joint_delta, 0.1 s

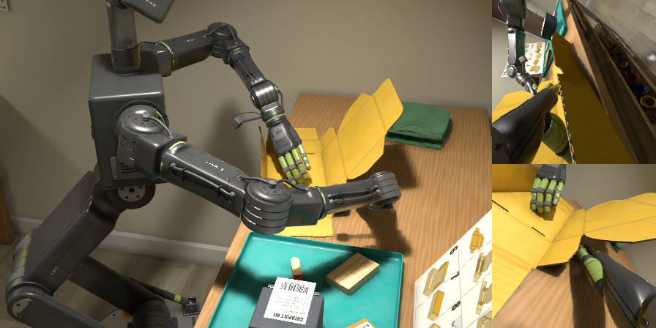R joints 77 47 -88 69 129 -56 -70, 562 -209 822, 4 17 -98, 26 95 18, 29, tips 55 104 75, 27 143 97, 4 153 102, -18 145 97, -40 124 84. L joints 89 40 -105 116 67 -33 -18, 440 22 840, 45 -5 -89, 11 99 0, 96, tips 15 36 106, 21 -130 107, 4 -130 108, -13 -130 105, -30 -124 85. Torso joints 344. Base. Camera 66 -1422 1732, 14 85 -50, 98 -17 -2

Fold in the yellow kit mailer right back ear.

R493513512487506477477501t500500500m500500500r500500500l500501499 L500490497495484479515500t500500500i502511507m500500500r500500500l500499499 B500500500
